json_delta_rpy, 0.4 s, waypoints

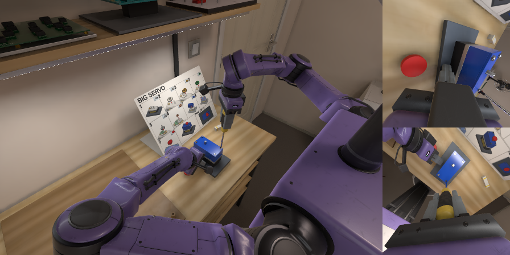R 385 -31 1099, 1 1 -100, 84 -54 0, 30. L 418 46 889, 7 -63 -77, 8 -77 64, 0. Base. Camera 108 388 1523, 54 -49 -68, -67 -75 1

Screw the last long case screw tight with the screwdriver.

{"right": {"position": {"x": 1.0, "y": -1.2, "z": -3.1}, "rotation": {"roll": -0.2, "pitch": 0.4, "yaw": -65.0}, "grip": 0.22}, "left": {"position": {"x": 0.2, "y": 0.1, "z": -3.7}, "rotation": {"roll": 0.4, "pitch": 0.1, "yaw": 0.0}}, "base": {"forward": -0.1, "left": 0.1, "turn_left": 0.0}}
